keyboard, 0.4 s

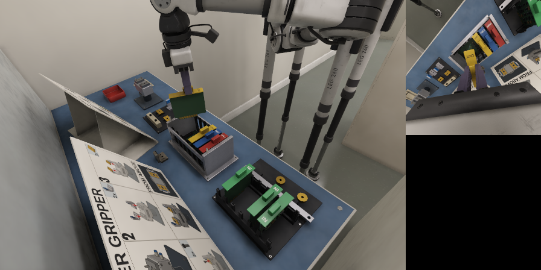R -77 287 503, 1 100 -1, 16 -1 -99, 11. Base. Camera 535, -8 68 73, 99 12 0

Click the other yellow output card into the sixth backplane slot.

> a14 f6 w24 q16 j1 x11
